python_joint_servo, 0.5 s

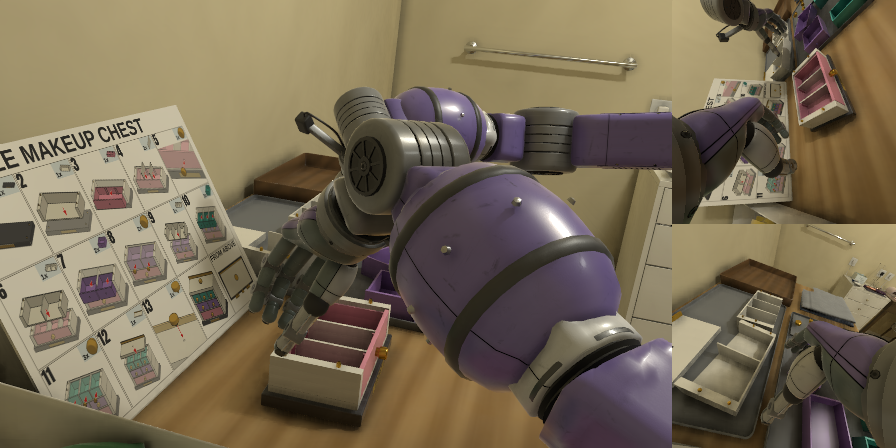R joints 110 21 -73 68 38 -115 138, 654 -216 95, 26 -4 -96, -16 -99 -1, 96, tips 15 -12 123, 21 106 124, 4 107 125, -12 107 121. L joints 89 52 -44 106 70 -69 -31, 590 199 134, 38 18 -91, -42 91 0, 36, tips 15 -21 124, 21 -73 125, 4 -72 125, -13 -72 121. Torso joints 331. Base. Camera 409 728 426, 24 -92 -32, -95 -28 9
right.servo_j([1.921, 0.375, -1.280, 1.179, 0.672, -2.013, 2.405])
right.gripper.move(0.096)
right.move_thumb(0.015, -0.012, 0.123)
right.move_index(0.021, 0.106, 0.124)
right.move_middle(0.004, 0.107, 0.125)
right.move_ring(-0.012, 0.107, 0.121)
left.servo_j([1.556, 0.912, -0.773, 1.850, 1.215, -1.198, -0.547])
left.gripper.move(0.036)
left.move_thumb(0.015, -0.021, 0.124)
left.move_index(0.021, -0.073, 0.125)
left.move_middle(0.004, -0.072, 0.125)
left.move_ring(-0.013, -0.072, 0.121)
torso.move(0.331)
base.move(0.000, 0.000, 0.000)

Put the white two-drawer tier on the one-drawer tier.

right.servo_j([1.920, 0.384, -1.277, 1.205, 0.674, -2.026, 2.414])
left.servo_j([1.554, 0.920, -0.769, 1.866, 1.216, -1.200, -0.538])
base.move(0.082, 0.000, 0.001)
